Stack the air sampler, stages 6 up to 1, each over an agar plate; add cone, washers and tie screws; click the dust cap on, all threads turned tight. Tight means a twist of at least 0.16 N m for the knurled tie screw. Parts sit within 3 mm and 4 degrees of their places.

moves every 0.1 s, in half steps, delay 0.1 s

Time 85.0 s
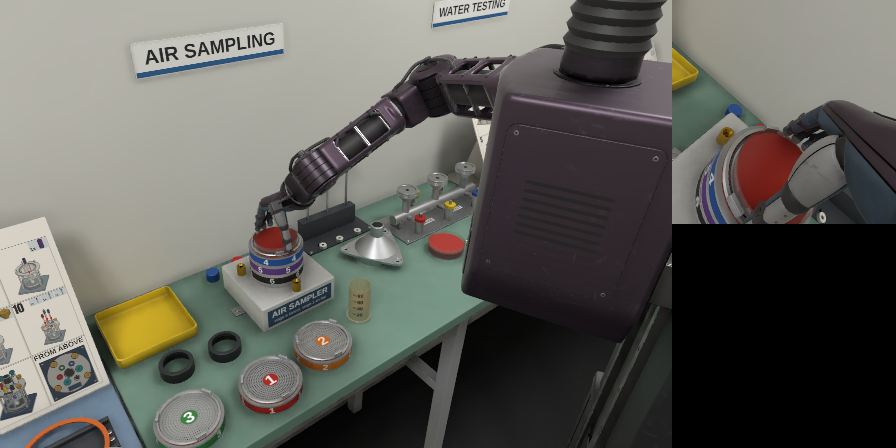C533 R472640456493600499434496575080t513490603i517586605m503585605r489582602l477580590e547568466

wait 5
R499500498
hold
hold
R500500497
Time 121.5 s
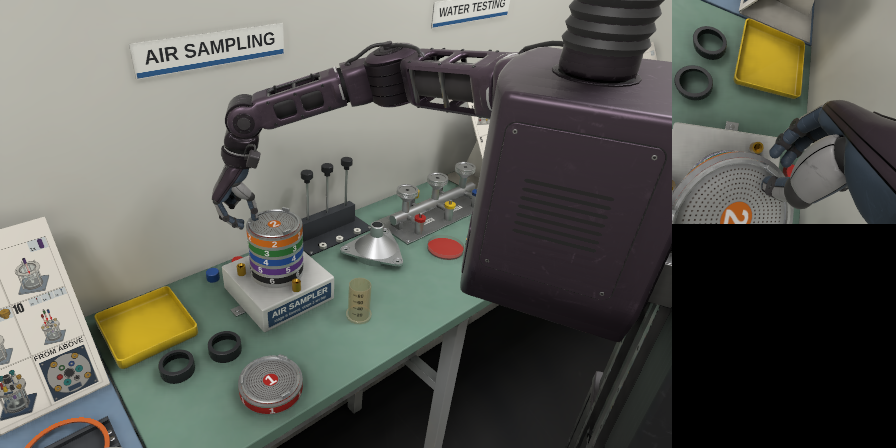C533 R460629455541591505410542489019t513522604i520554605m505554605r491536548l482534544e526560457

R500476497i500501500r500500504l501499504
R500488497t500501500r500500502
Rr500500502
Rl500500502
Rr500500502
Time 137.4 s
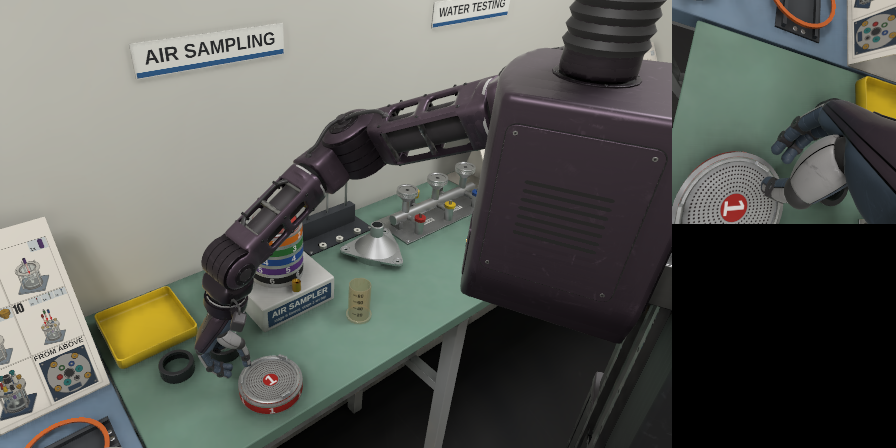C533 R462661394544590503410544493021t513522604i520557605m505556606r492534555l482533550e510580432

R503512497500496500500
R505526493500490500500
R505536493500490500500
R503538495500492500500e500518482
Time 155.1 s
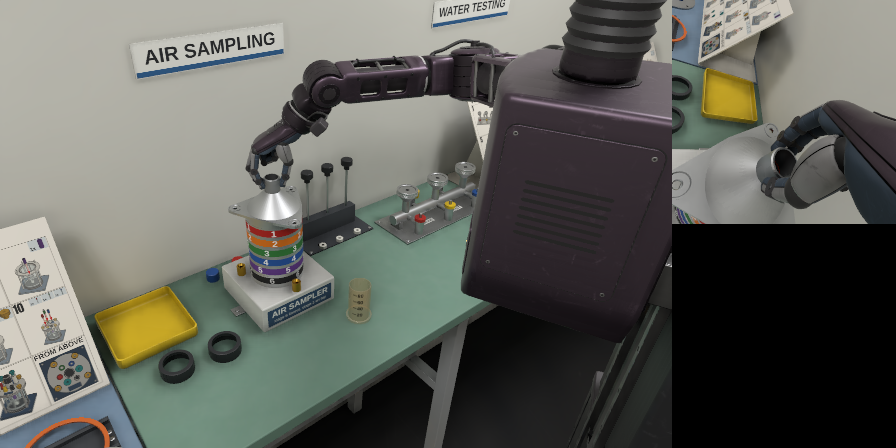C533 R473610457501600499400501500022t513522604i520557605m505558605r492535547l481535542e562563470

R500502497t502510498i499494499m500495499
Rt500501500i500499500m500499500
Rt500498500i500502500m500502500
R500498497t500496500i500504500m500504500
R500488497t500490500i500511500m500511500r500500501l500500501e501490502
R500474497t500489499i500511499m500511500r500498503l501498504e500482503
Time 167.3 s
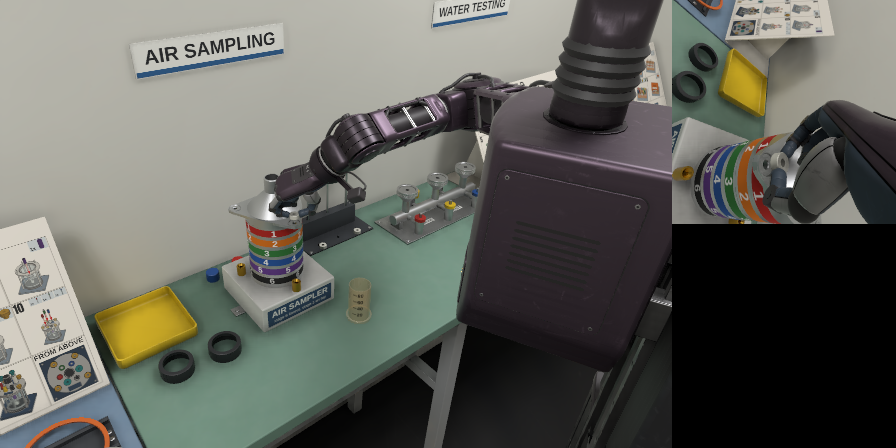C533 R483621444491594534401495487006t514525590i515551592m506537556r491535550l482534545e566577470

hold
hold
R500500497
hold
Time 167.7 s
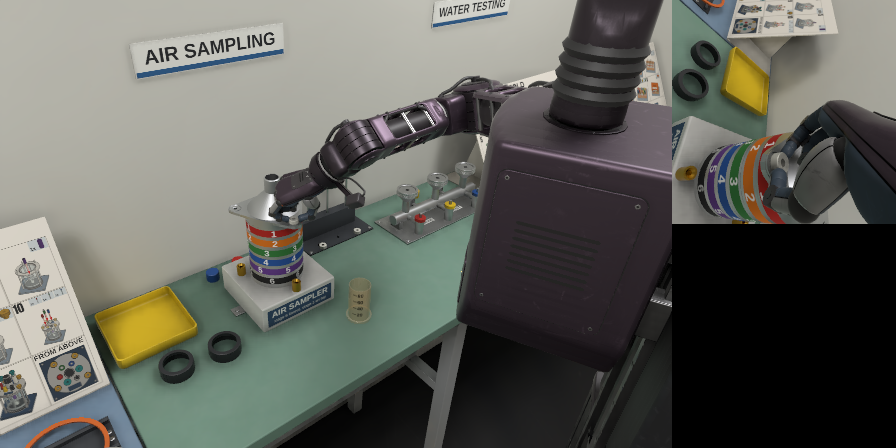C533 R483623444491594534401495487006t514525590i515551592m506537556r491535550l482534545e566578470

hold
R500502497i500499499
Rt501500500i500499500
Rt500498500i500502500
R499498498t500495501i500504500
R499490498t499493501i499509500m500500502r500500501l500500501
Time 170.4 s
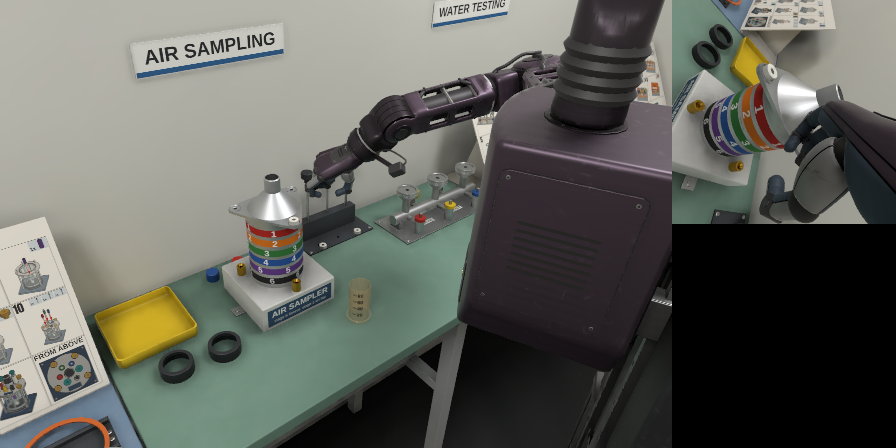C533 R500623465486594532404495472015t514520591i514559592m506536562r491534556l482533550e590567469

R504578578500490500500
R490580583502488499500
R480584591502486499500
R475586590502486499500
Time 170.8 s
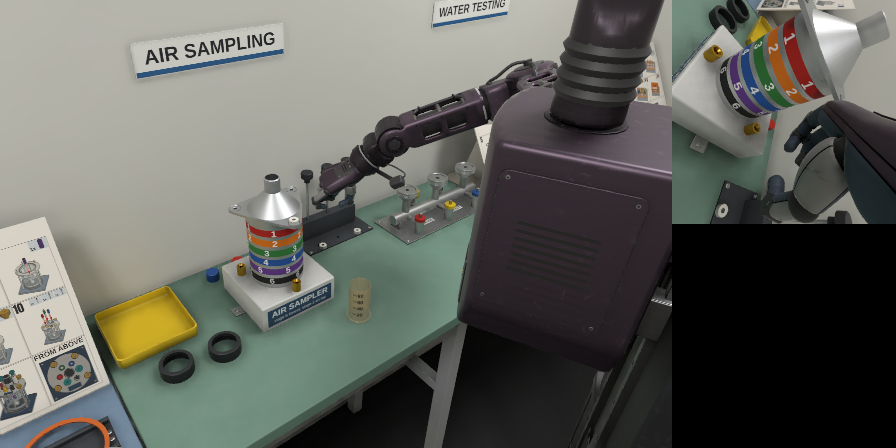C533 R500639481484594530407495465015t514520591i514559592m506536562r491534556l482533550e589570469

R477586581501488502500
R481588564501488502500
R485590544501490502500
R491586526500492500500
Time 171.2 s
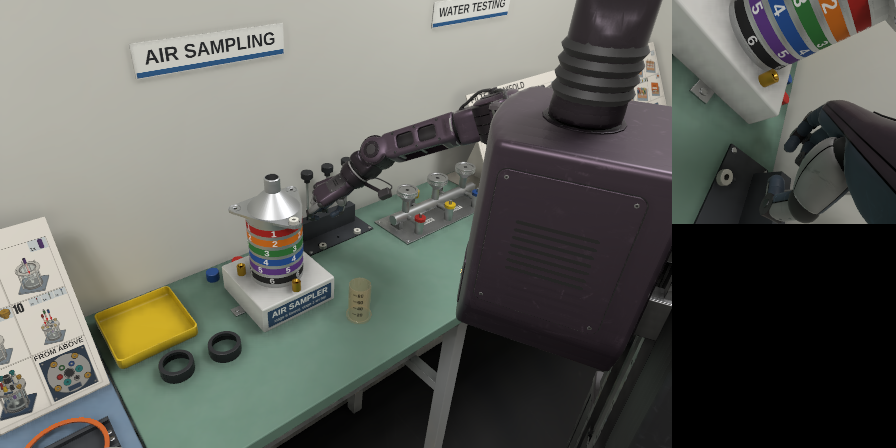C533 R496656497481594529410495457015t514520591i514559592m506536562r491534556l482533550e577582468

R497570508500494500500
R500546500502496499500
R500520497
hold
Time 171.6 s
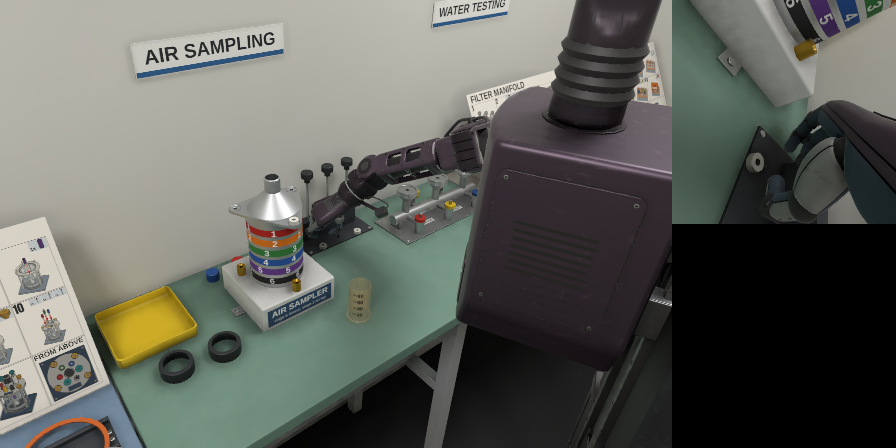C533 R495669499481594528411495454015t514520591i514559592m506536562r491534556l482533550e567594463

hold
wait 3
R499496498
hold
hold
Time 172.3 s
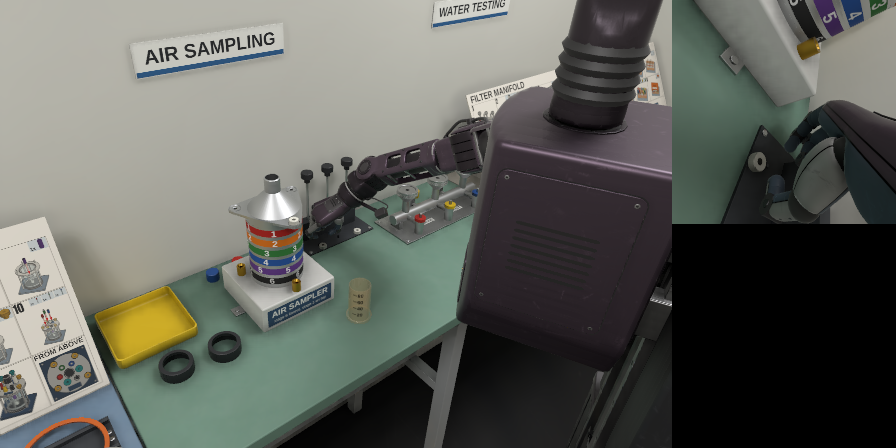C533 R495669499481594528411496454015t514520591i514559592m506536562r491534556l482533550e567595463

hold
R499516493
R498534491501498502500
R499540493
R499530496
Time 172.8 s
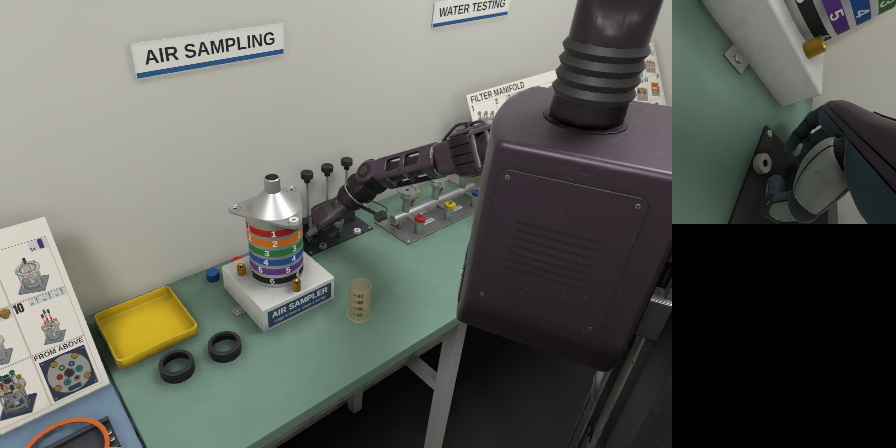C533 R495672499480594528411495454015t514520591i514559592m506536562r491534556l482533550e565597462

R500516497
R500506497
Rt501500500
Rt502505500i501495500
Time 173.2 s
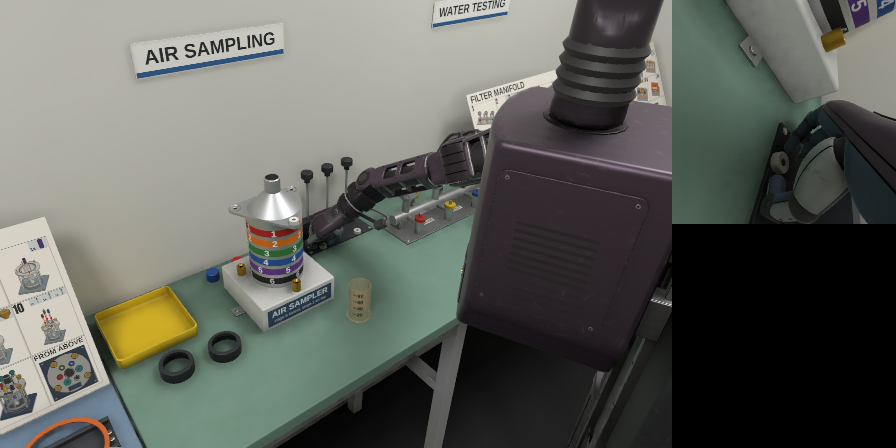C533 R495676499480594529412495453015t513520590i514559592m506536562r491534556l482533550e562600460

hold
Ri501495500
Ri500495500
Ri500495500
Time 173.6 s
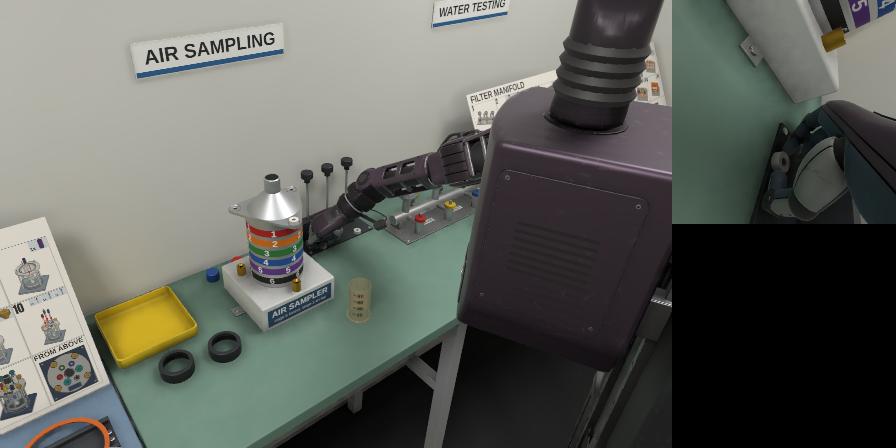C533 R495676499480594529412495453008t514524590i515554591m506536562r491534556l482533550e562600459

Rt501502500i501495500
Rt500499500i500499500
Rt501502499i501497498m500500498r500500498l500501499
Rt500503499m500500497l501500498
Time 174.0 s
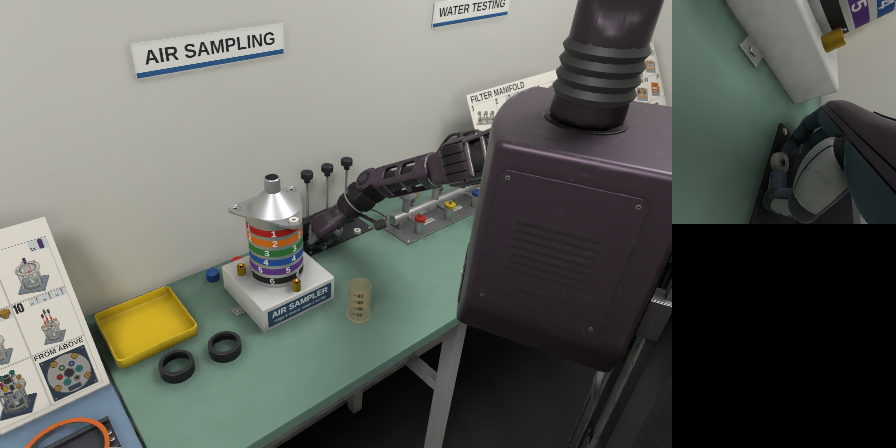C533 R495676499480594528412495453006t514524590i515551592m506536562r491534556l482533550e562600459

Rt501505499i501495499r500500497l501500498
Rm500500497l501500498
Ri500495499m500500497r500500498l501500498
Rr500500498l500500498
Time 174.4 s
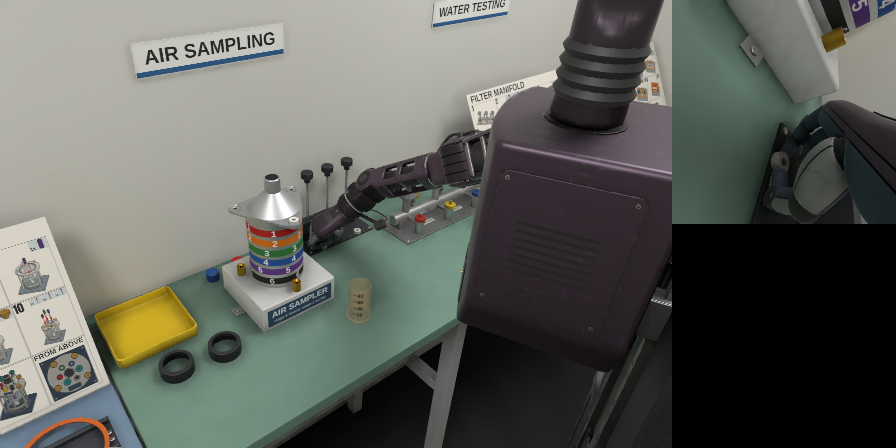C533 R495676499480594528412495453005t514525590i516550591m506536559r492533553l483533547e562600459

Rm500500497r500500498l500500498
R499494498e501490507
R499480498m500500498r500500498l500501498
R499450498500506500500i501496498m500501498r500500498
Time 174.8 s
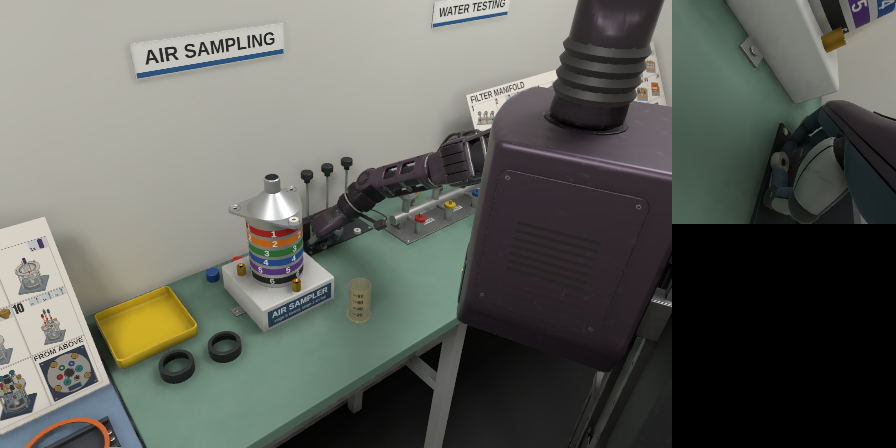C533 R495676499480594528412495453005t514525590i515550592m506536555r492533551l482533545e562600460

R499418496500512500500t500502499i500498499m500501499r500501499
R497396490500516500500m500501501l500501501
R492386481500518500500m500500503r500502501l500500501
R487386472498520501500
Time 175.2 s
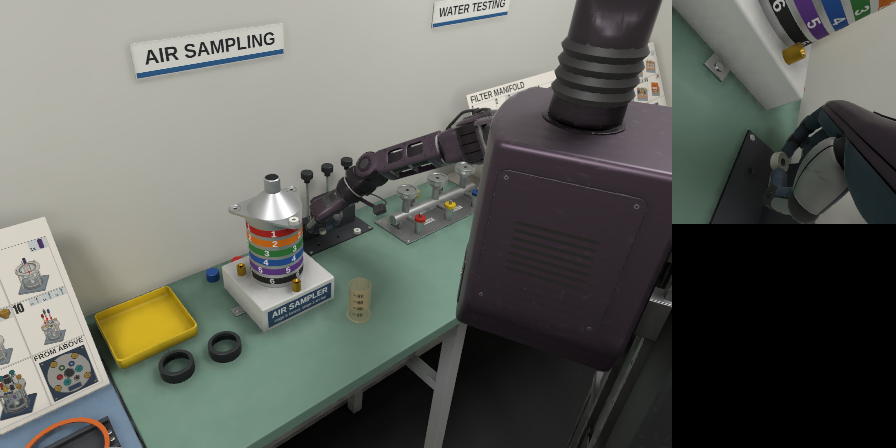C533 R494663498482594530409496459006t514525590i515551592m506537554r492534549l482534544e571589466

R480388464498520501500t501503499i501496498e528414521
R475390456497520500500m500500499r500500499e517430514
R473392450497520500500t500504498i501495498e515446508
R473392450498522501500t500505498m500500498r500501498l500501499
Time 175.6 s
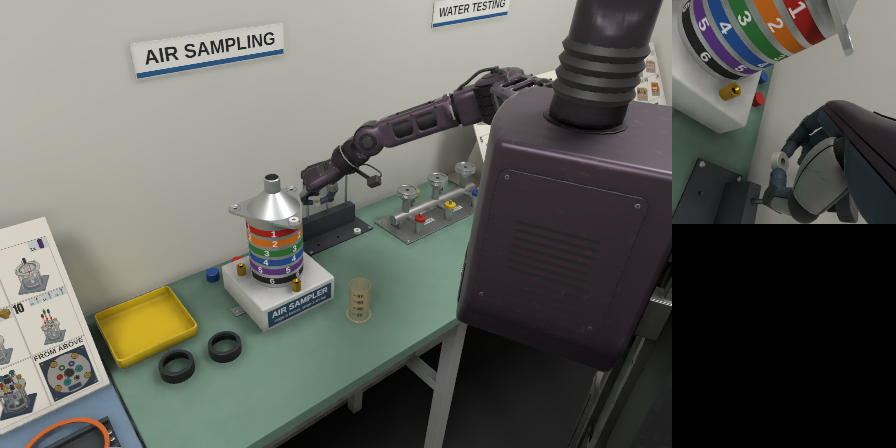C533 R491641493486594532404495471006t515525590i515551592m506537556r492535550l482534545e577572471

R471392451500522500500
R470394452500518500500m500501498r500501498l500501499
R468396451500510500500
R474414454t501504499
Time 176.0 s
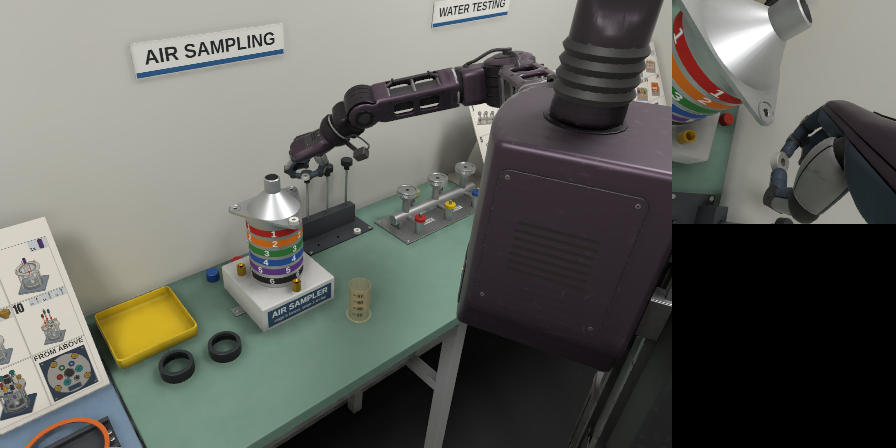C533 R486620483490594534401495485006t514525590i515550592m506537554r492536548l482535544e578566471

R478442459500502500500t500502499i500497499m500499501r500500501
R483486467i500498499m500499502r500499502l501499501
R486530478m500499503l501499502
R492558488r500499502
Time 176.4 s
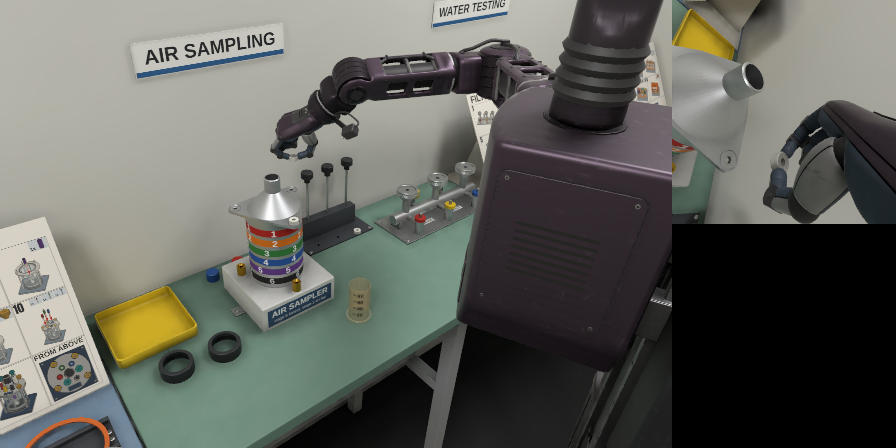C533 R481608476491594534401495487006t514525590i515551592m506537554r492536548l482535544e574563472

R498560494
R499544496
hold
R500506497
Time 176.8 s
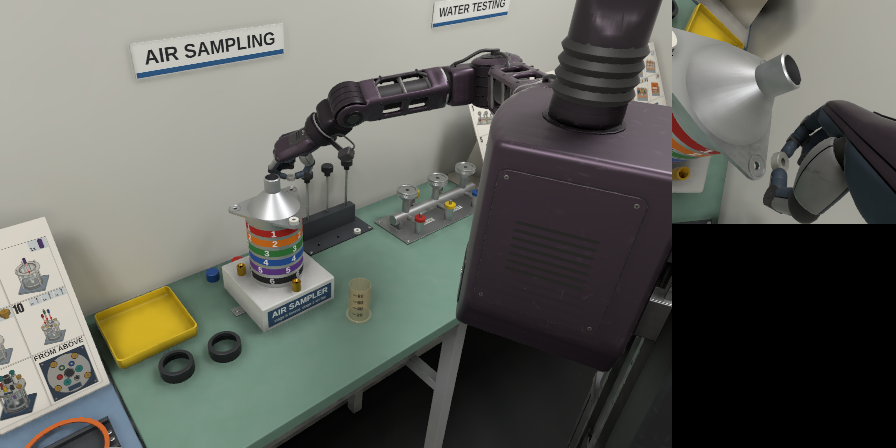C533 R480618474491594534401495487006t514525590i515551592m506537556r492535550l482534545e572567472

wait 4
R502500499
hold
hold
hold
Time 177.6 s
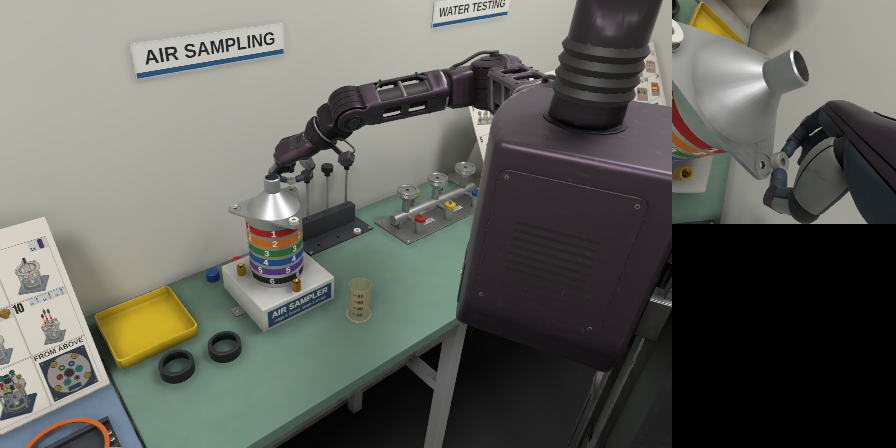C533 R480619475491594534401495487006t514525590i515551592m506537556r492535550l482534545e572567472

R499508498
R497516500
R497518500e494502500
R499516498e497500500
Re500500500
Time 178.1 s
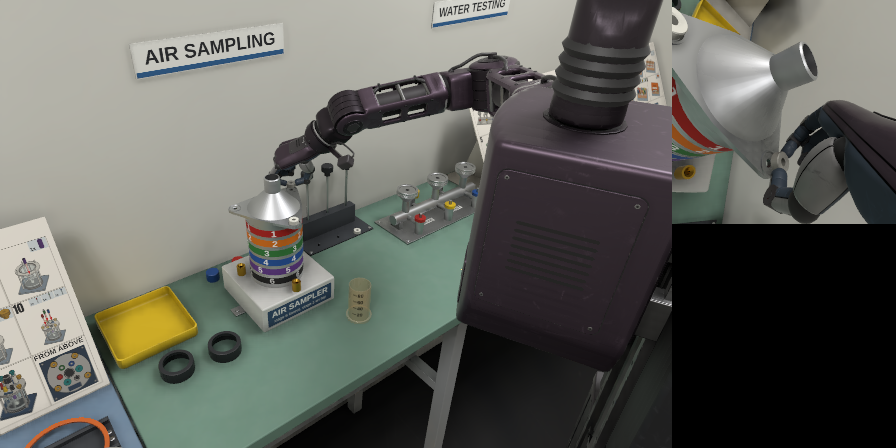C533 R480622475491594534401495487006t514525590i515551592m506537556r492535550l482534545e572568472

R500504497
hold
hold
Rt500501500i500498499
R500502497t500500501i500499500
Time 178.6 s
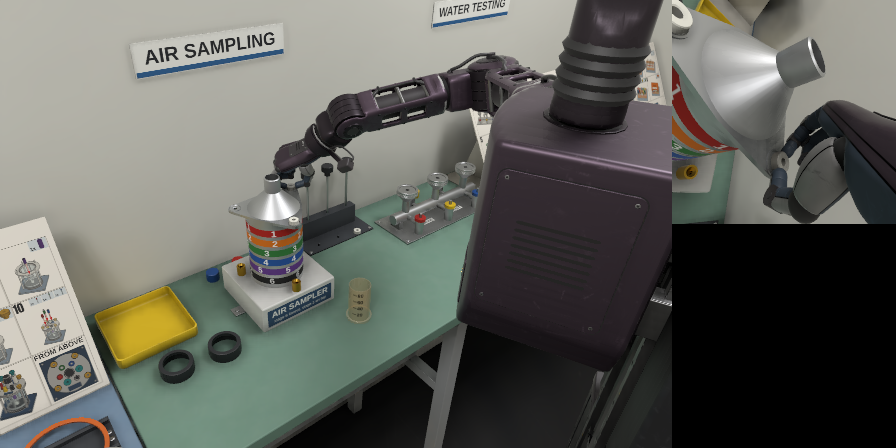C533 R480623475491594534401495487006t514525590i515551592m506537556r492535550l482534545e571568472

R500500497t500498500i500502500
R500498497t500495500i500504500
R499490498t500493501i499508500m500500502r500500501l500500501
R499480498t500494501i499507500m500500504r500500502
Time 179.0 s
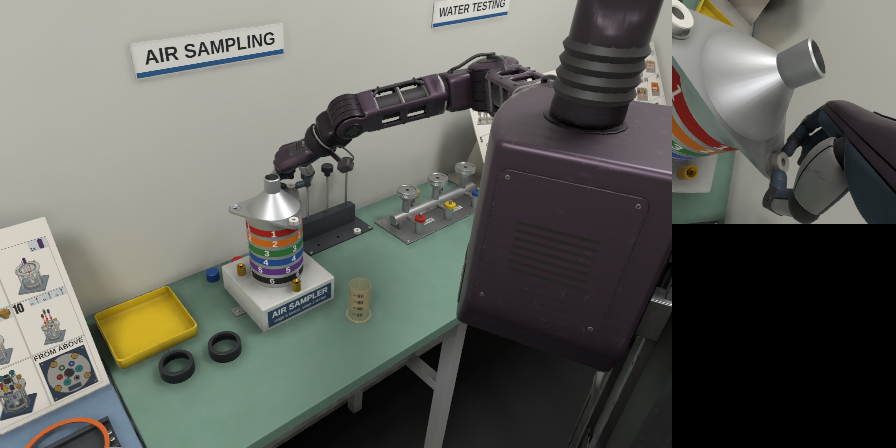C533 R480623475491594534401495487009t514523590i515553592m506537556r492535550l482534545e571568472

R500472497t500499500i499504500m500500505l500500502
R500470497l500500502
R500480497r500500502
R500490497i500499500m500500501l500500501
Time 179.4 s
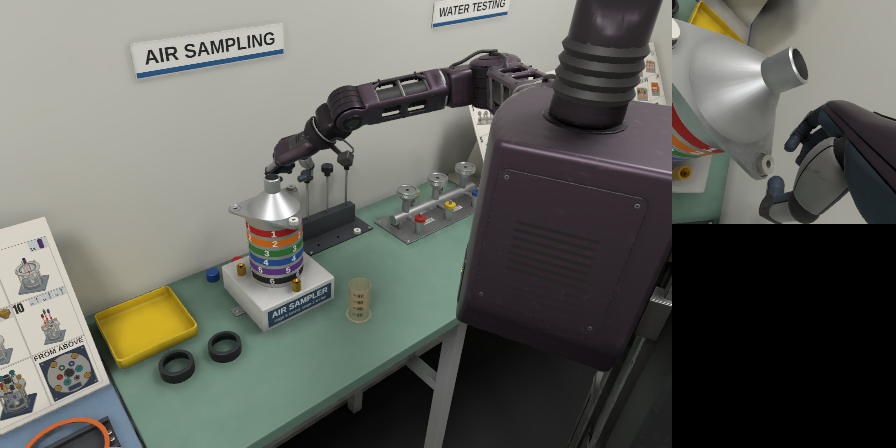C533 R480619475491594534401495487016t514519591i514559592m506537561r492535552l482534547e572567472

Rl500500501
Rr500500501
hold
R502492499r500499501
R505480503l500499501
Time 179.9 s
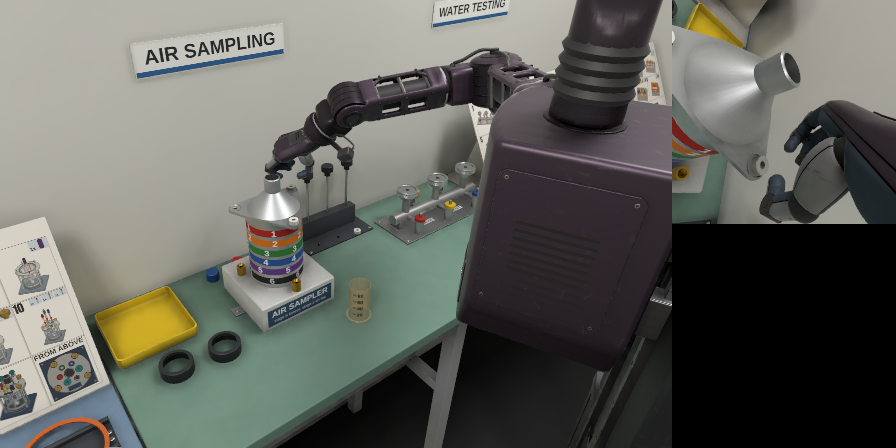C533 R480618475491594534401495487015t514520590i514558592m506537562r492535554l482534549e572566472

R515482514r500499501
R526502528
R541534544
R555566558
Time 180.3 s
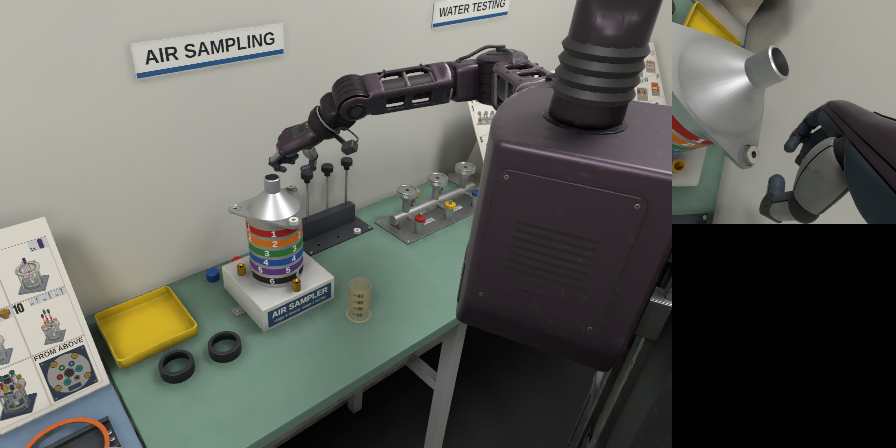C533 R482615478490594534401495487015t514520590i514558592m506537562r492534555l482533550e575565472

R563586567
R567596572
R567596572500500500500
R567596572
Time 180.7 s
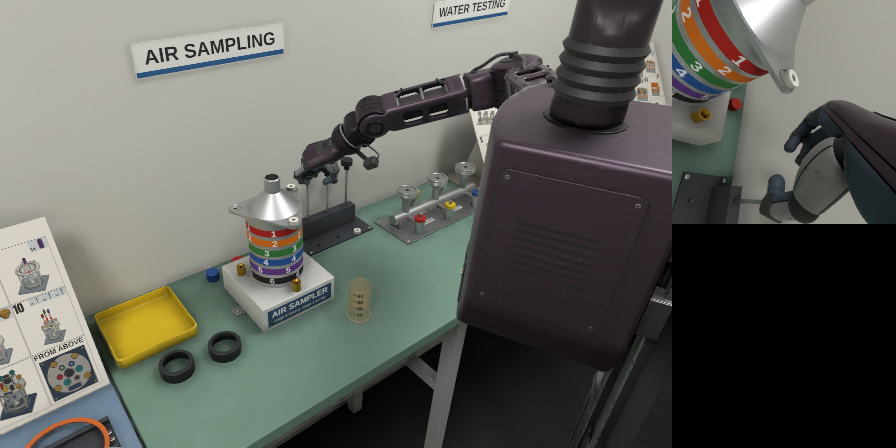C533 R494631491491594533401495487015t514520590i514558592m506537562r492534555l482533550e582568471

R566594570
R564594571
R562592568502500499500
R558592564
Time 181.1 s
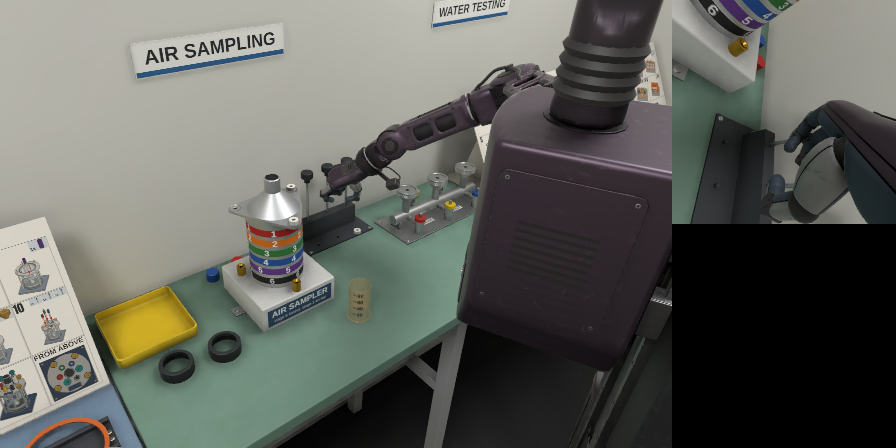C533 R507650505491594533401495487015t514520590i514558592m506537562r492534555l482533550e583573470

R547584549
R531568526
R513544510
R504522502
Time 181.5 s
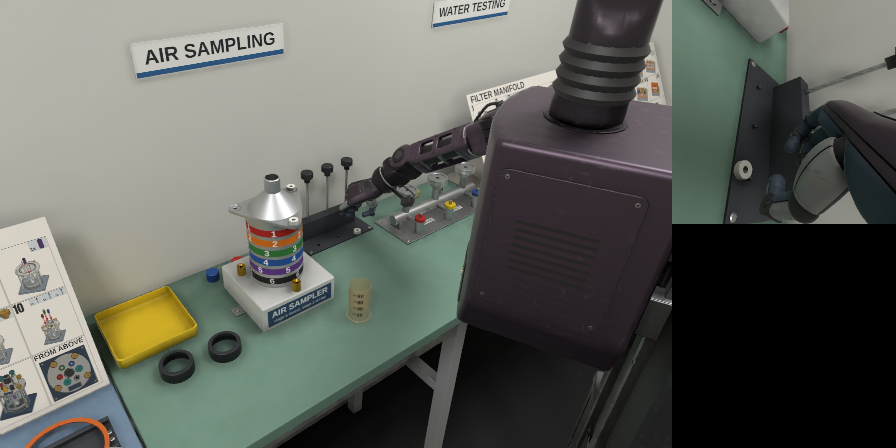C533 R516666515491594533401495487015t514520590i514558592m506537562r492534555l482533550e580588465

hold
hold
hold
hold
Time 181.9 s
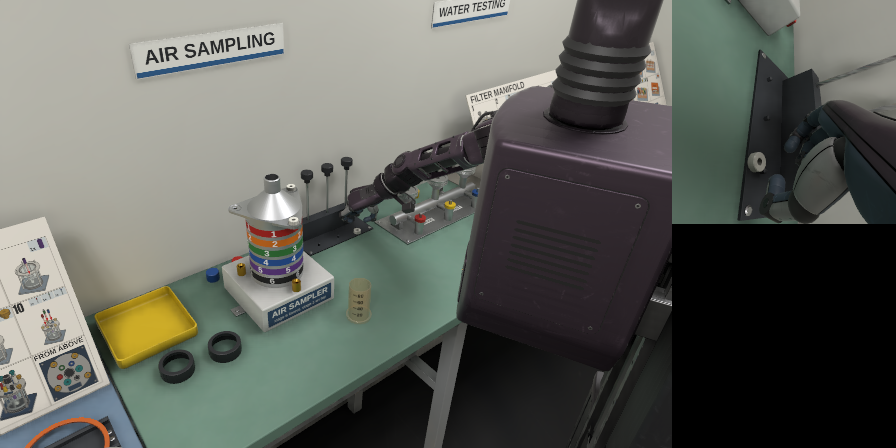C533 R517669516491594533401495487015t514520590i514558592m506537562r492534555l482533550e578591464

hold
hold
R499496496
hold
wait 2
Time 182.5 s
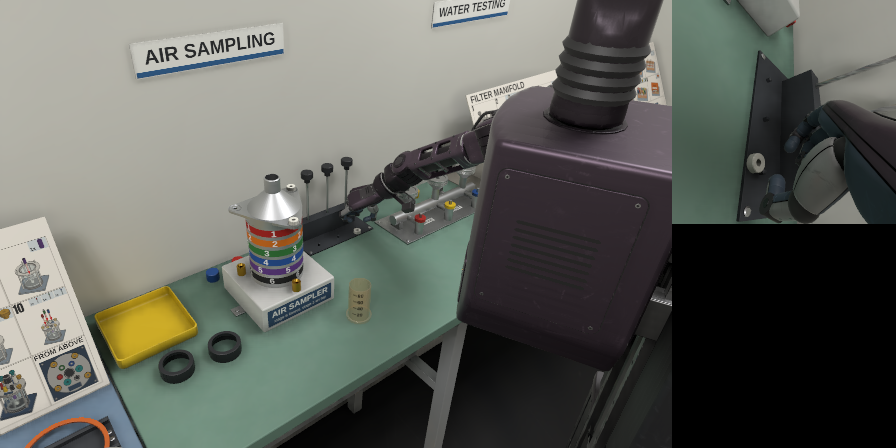C533 R517669516491594533401495487015t514520590i514558592m506537562r492534555l482533550e579591465

R497518497
R496534495
R496540495
R497530497
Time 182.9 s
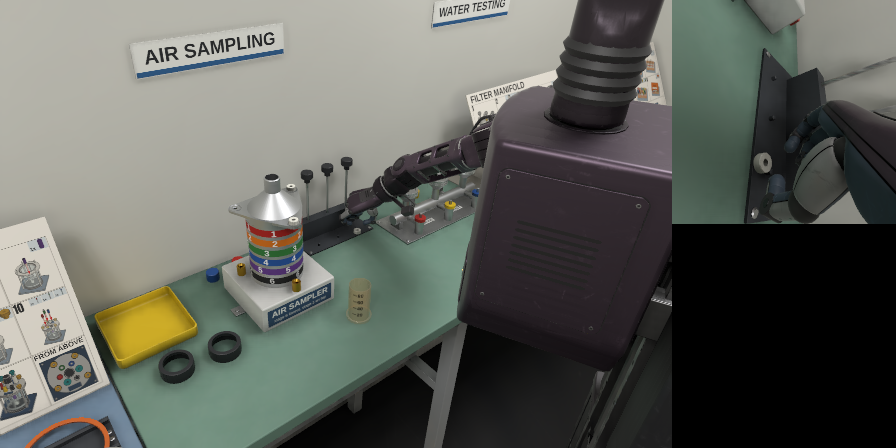C533 R516672515491594533401495487015t514520590i514558592m506537562r492534555l482533550e576594463

R500518497
hold
hold
Rt501504501i501495500
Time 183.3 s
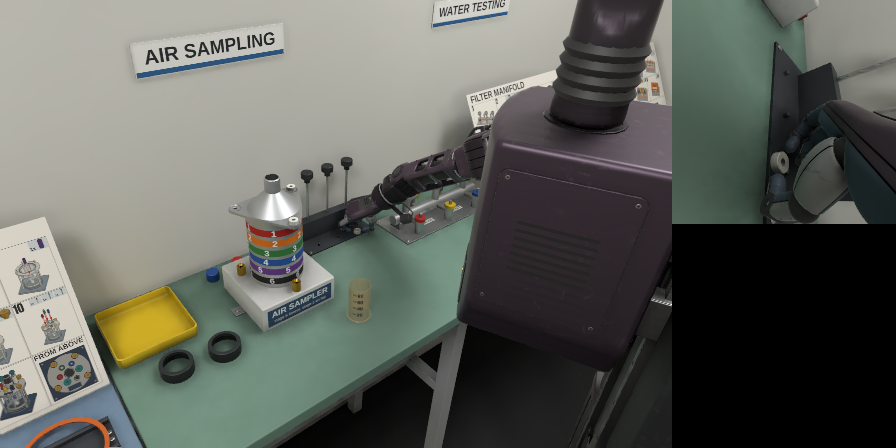C533 R516676515491594533401495487014t513520590i514559592m506537562r492534555l482533550e573598461

hold
Ri501495500
Rt501503500i500495500
Ri500495500
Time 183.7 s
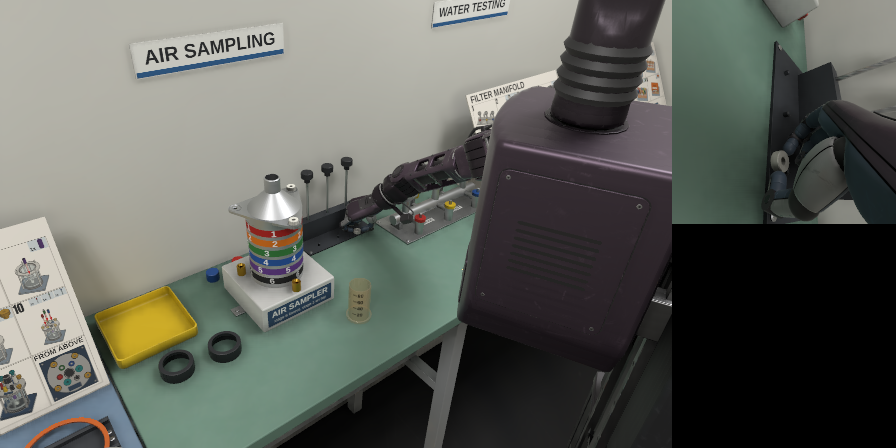C533 R516676516491594533401495487009t514523590i515554591m506537562r492534555l482533550e573597462

Rt501502500i500495500
Rt500499500i500499500
Rt501502499i501497498m500500499r500500498l501500499
Rt501503499i501497498m500500497l501500498
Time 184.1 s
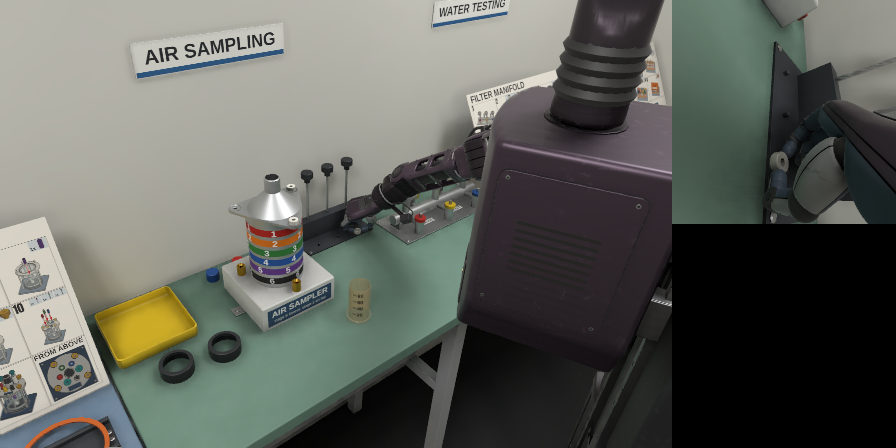C533 R516676516491594533401495487007t514524590i515551592m506537562r492534555l482533550e573597461

Rt501505499i501495499r500500497
Rm500500497l501500498
Rm500500497r500500498l500500498
Rr500500498
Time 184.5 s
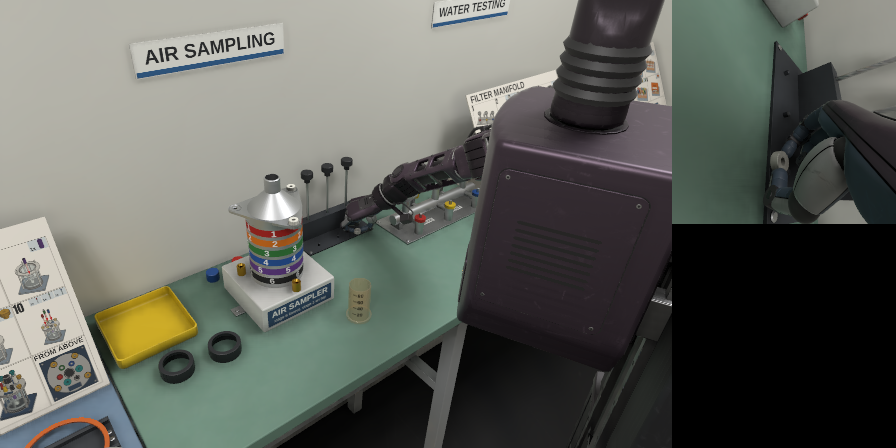C533 R516676516491594533401495487005t514525590i515550591m506537559r492534552l483533548e573598461

Rm500500497r500500498l500500498
R500494497
R500480497500498500500i501495498m500500498r499500498l500501498
R500450497500490500500i500496498m500500498
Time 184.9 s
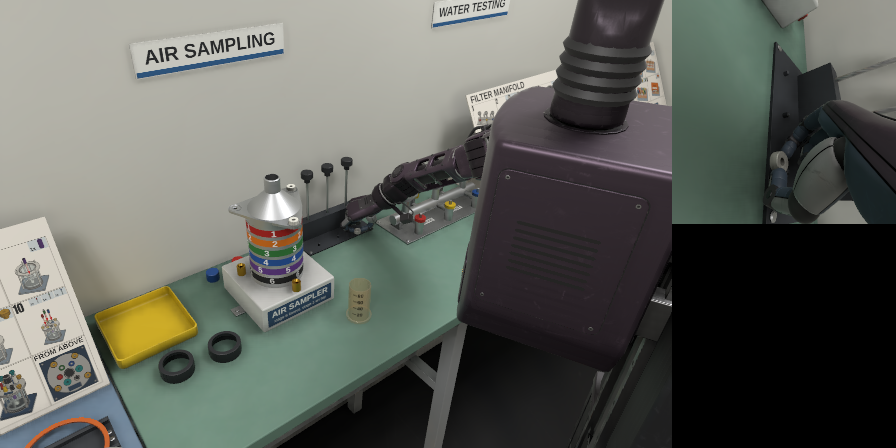C533 R516676515491594533401495487005t514525590i515550592m506537555r492533550l482533545e574597462

R500418497500480500500t500502499i500497498m500501499r500501499
R499394493500470500500i500498499m500500501r500502500l500501500
R495384485500464500500m500500502r500501501l500500501
R488386474500462500500i501496498
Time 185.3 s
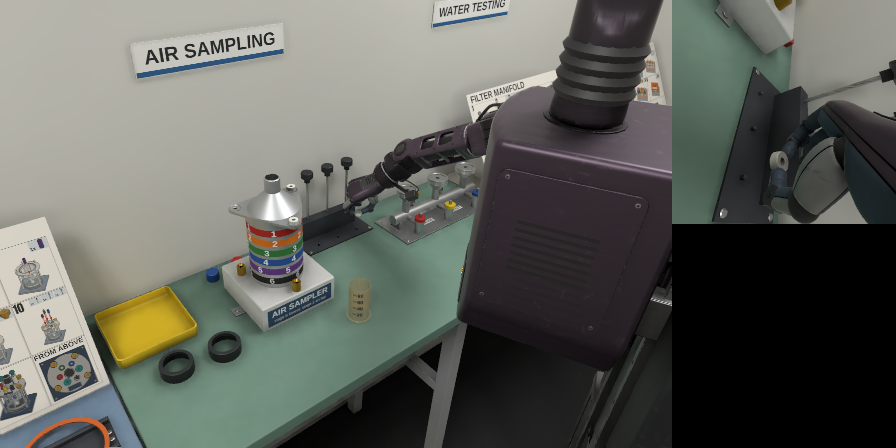C533 R516660515486594532404495472006t514525590i515551592m506537554r492535549l482534544e580588466

R479394454500462500500t500503499
R469406437500462500500i501495498r500501499
R462416422497462500500t500504499m500500499l500501499
R458426415497464500500m500500498r500501498
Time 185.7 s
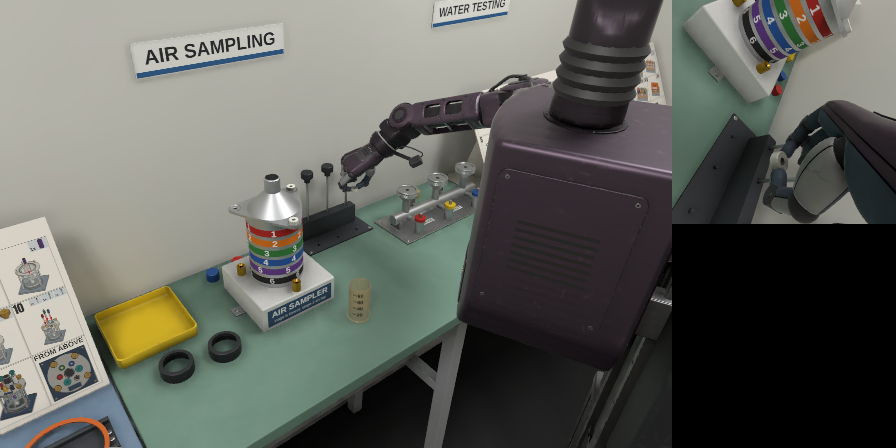C533 R511640506479594528414496449006t514525590i515550592m506537556r492535549l482534545e587577468

R456430412498462501500l500501498e500474506
R456432412500462500500t501504498m500501498
R454432413500462500500
R450430414497462500500
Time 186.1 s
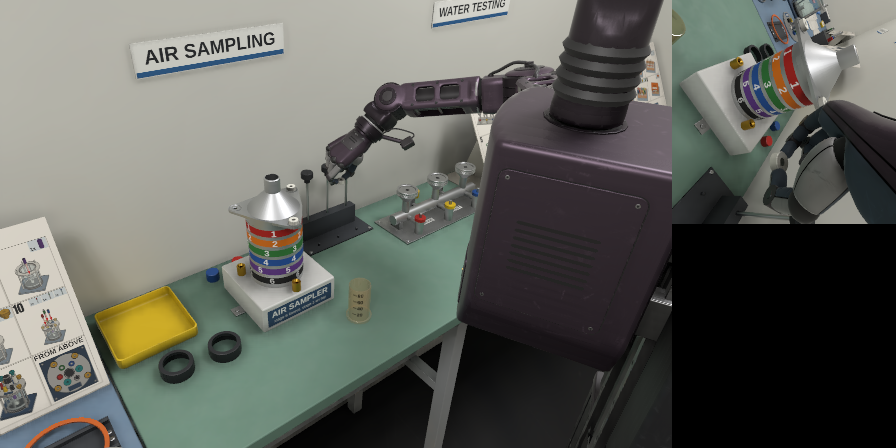C533 R503626489473594521430496429006t514525590i515550592m506538553r492536548l482535543e587571469

R443430422498462501500
R434430430498462501500t500503499
R425430438500462500500t499501500i500497499m500499501l501500501
R418430444499464498500m500499502r500500501l501499502
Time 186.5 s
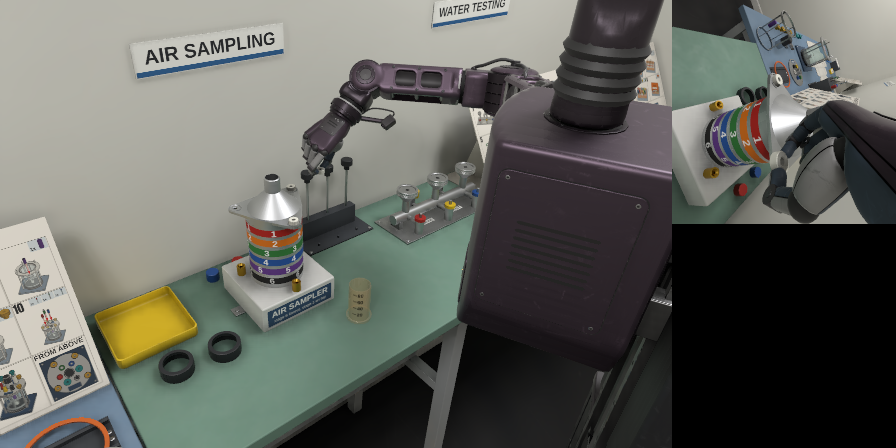C533 R491613474468594513450495413006t515525590i515550592m506538553r492536548l482535543e579572471

R416432451500464500500m500499503r500499502e389484500
R413432454498466501500t500502499r500499502l500499502e390462495
R413430457500472500500e395444488
R413434457500480500500e399436481
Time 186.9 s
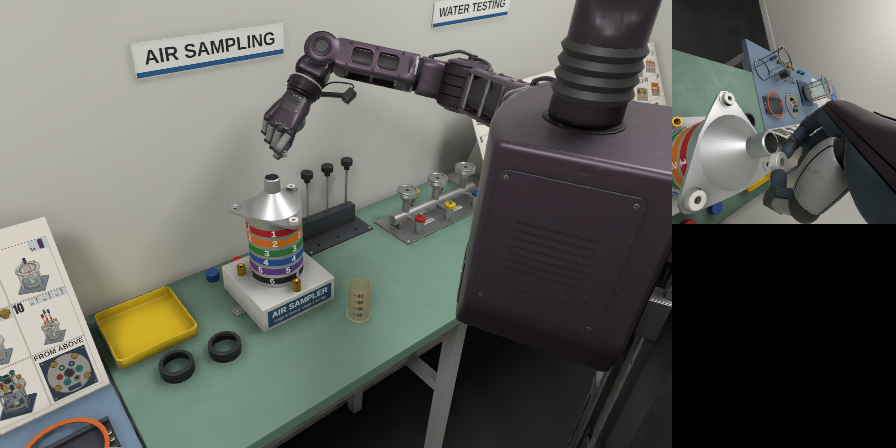C533 R474599464466594504472495404006t514525591i515550592m506537556r492535550l482534545e559569471

R413440457m500500501e408436476
R424462460
R439494468r500500501
R459538477e463508484
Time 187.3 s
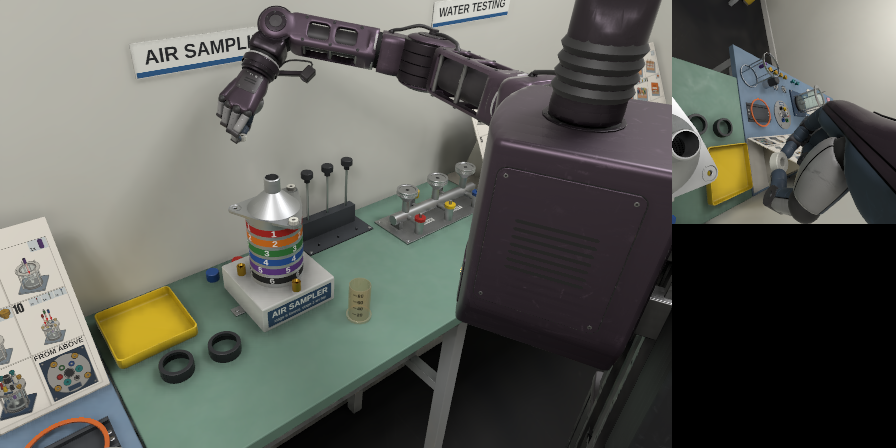C533 R458590457466594502479495402006t514525591i515550592m506537557r492535550l482534546e540558466

R477576488
R492600494
R499614496
R502600496
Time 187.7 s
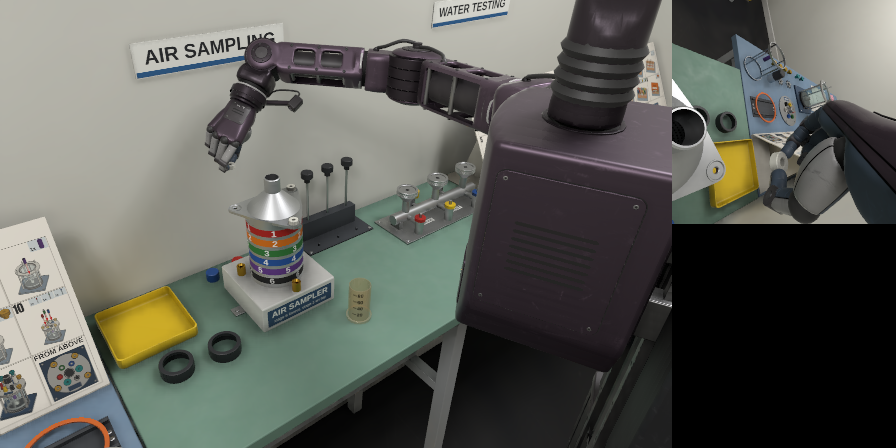C533 R453605455466594502479494402006t514525591i515550592m506537557r492535551l482534546e535563463

R502578496
R502548496
hold
hold
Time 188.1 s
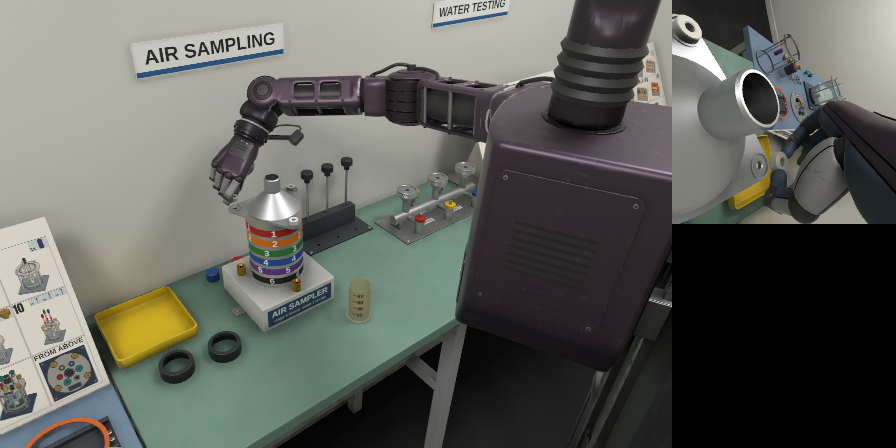C533 R453619455466594502479494402006t514525591i515550592m506537557r492535551l482534546e534571462

R502498499
hold
R500500497
R499508496
R499514496
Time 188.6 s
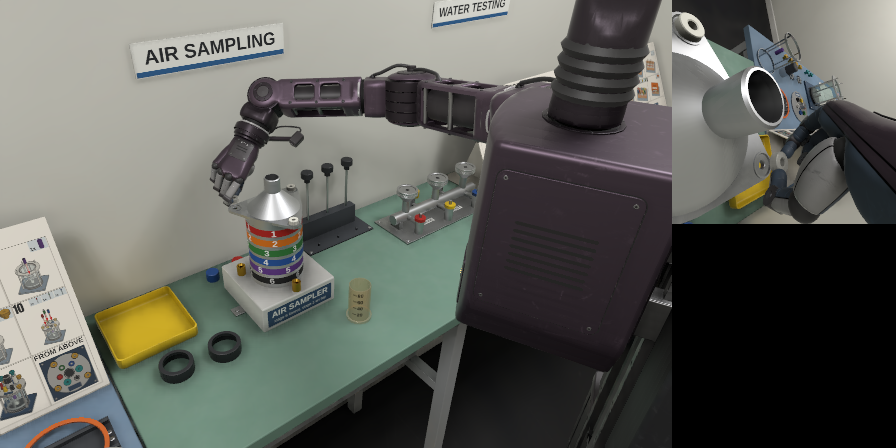C533 R453620455466594502479494402006t514525591i515550592m506537557r492535551l482534546e534572462

R500518497
R500514497e499500498
R500508497
hold
